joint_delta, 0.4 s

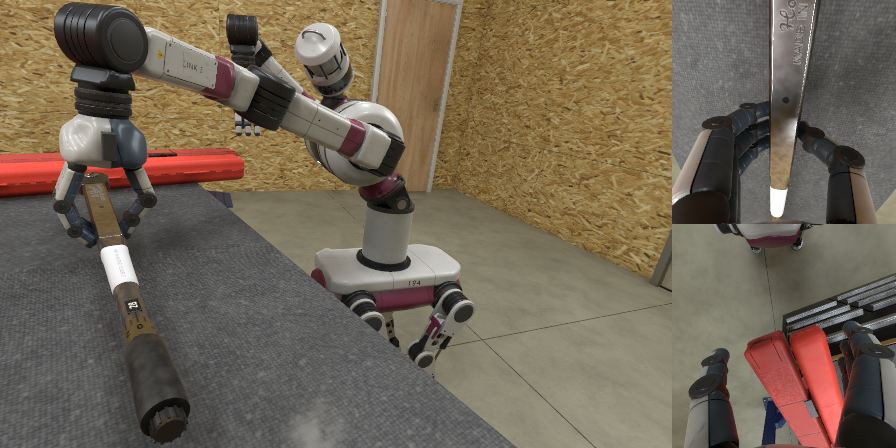R joints 170 11 87 94 133 93 173, 520 35 321, -2 0 -100, -1 100 0, 126, tips 0 -75 145, 23 74 147, 0 74 147, -23 74 147. L joints 149 12 -84 38 72 -95 -34, 754 573 244, 10 3 -99, -95 -28 -10, 22, tips 0 21 144, 23 -19 146, 0 -19 147, -23 -19 146. Torso joints 13. Camera 625 1115 447, -32 -88 -34, -95 31 8

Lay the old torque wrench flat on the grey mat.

R500502500504500499501500 L486482500537512518480485t500480491i500510496m500511496r500510496 T501
